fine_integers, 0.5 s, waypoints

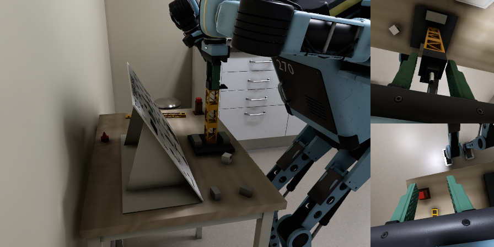R 313 -257 244, -50 2 -87, 4 100 0, 46. L 375 -27 218, 0 0 -100, -3 -100 0, 45. Base. Camera 668 781 456, -23 -89 -40, -97 25 1
31325,-25683,24394,-487,-26187,-178,4561,37471,-2710,21751,-31374,538,58,4531,0,0,0

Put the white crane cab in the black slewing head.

31322,-25685,24428,-487,-26193,-178,4560,37309,-2592,26388,-31357,807,32,4525,5,-4,0
